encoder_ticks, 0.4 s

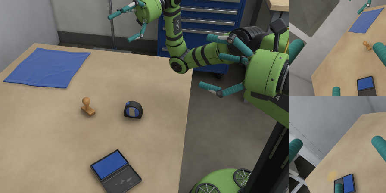R joints 10 47 61 130 -100 86 0, 405 -440 394, 98 16 -13, 16 -99 -2, 102. L joints 61 5 -27 136 -123 81 9, 365 -100 430, 34 -93 -12, -91 -29 -28, 102. Torso joints 655. Camera 731 212 720, -41 -64 -65, -84 54 0
2163,2587,2744,3524,911,3024,2049,102,2746,2110,1736,3596,651,2975,2147,102,655

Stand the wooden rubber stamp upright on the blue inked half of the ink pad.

2147,2551,2738,3519,897,3012,2010,102,2746,2110,1736,3596,650,2975,2147,102,655
